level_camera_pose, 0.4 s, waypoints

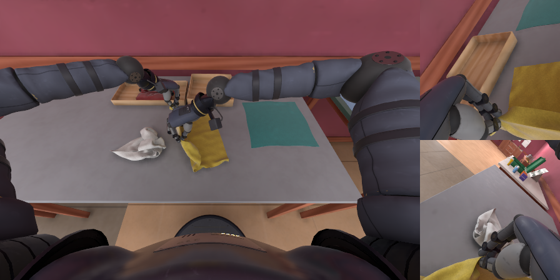R -108 404 300, -17 98 -2, -98 -18 -10, 0, tips 15 38 125, 25 49 125, 7 52 126, -10 43 56, -22 42 51. L -152 405 479, 2 100 2, -61 3 -79, 0, tips 16 -36 125, 24 -48 125, 6 -48 124, -11 -43 56, -22 -42 51. Base. Head 0 54. Camera 523, 0 81 58, 100 0 0
R473601325483598498402482490000t500500500i500500500m500500500r500500500l500500500 L462601370502600502439503421000t500500500i500500500m500500500r500500500l500500500 B500500500 E500500

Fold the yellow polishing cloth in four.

R480601327483598498402482490000t501515495i497493497m499494497r499500499l501499500 L468602371502600502439503421000t500487496i498505498m500504498
